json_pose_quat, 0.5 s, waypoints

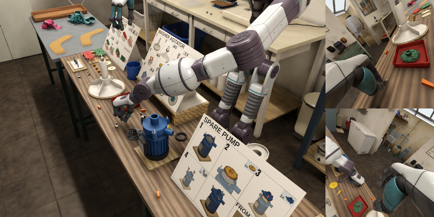R 652 -231 445, 0 0 -100, 95 32 0, 49, tips 21 23 153, 33 92 155, 9 93 154. L 788 -90 37, 6 -7 -100, -60 80 -9, 0, tips 21 -50 153, 25 -69 154, 9 -54 83. Base. Camera 1249 901 879, -47 -66 -59, -81 59 -2
{"right": {"position": [0.652, -0.231, 0.445], "rotation": [0.000, -0.582, -0.813, -0.002], "gripper": 0.049, "thumb": [0.021, 0.023, 0.153], "index": [0.033, 0.092, 0.155], "middle": [0.009, 0.093, 0.154]}, "left": {"position": [0.788, -0.090, 0.037], "rotation": [0.016, -0.316, 0.948, -0.041], "gripper": 0.000, "thumb": [0.021, -0.050, 0.153], "index": [0.025, -0.069, 0.154], "middle": [0.009, -0.054, 0.083]}, "base": [0.000, 0.000, 0.000]}

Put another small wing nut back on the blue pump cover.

{"right": {"index": [0.034, 0.093, 0.154], "middle": [0.008, 0.093, 0.154]}, "left": {"position": [0.786, -0.091, 0.052], "rotation": [0.015, -0.316, 0.948, -0.041], "thumb": [0.023, -0.061, 0.149], "index": [0.026, -0.059, 0.151], "middle": [0.009, -0.055, 0.079]}}
